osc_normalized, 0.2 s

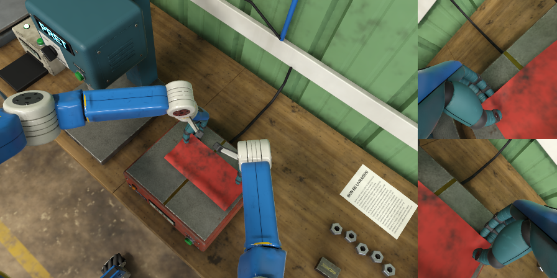R 675 -99 28, -34 0 -94, 94 1 -34, 24, tips 15 27 124, 21 66 125, 4 66 125. L 673 96 24, -34 0 -94, -94 -1 34, 24, tips 15 -27 124, 21 -66 126, 4 -67 125. Base. Camera 305 -215 937, 39 26 -89, 65 -76 6

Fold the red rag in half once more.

[0.009, 0.001, 0.002, 0.000, 0.000, 0.000, 0.50, 0.000, 0.000, 0.000, 0.000, 0.000, 0.000, 0.000, 0.000, 0.000, 0.009, -0.001, 0.002, 0.000, 0.000, 0.000, 0.50, 0.000, 0.000, 0.000, 0.000, 0.000, 0.000, 0.000, 0.000, 0.000, 0.000, 0.000, 0.000]
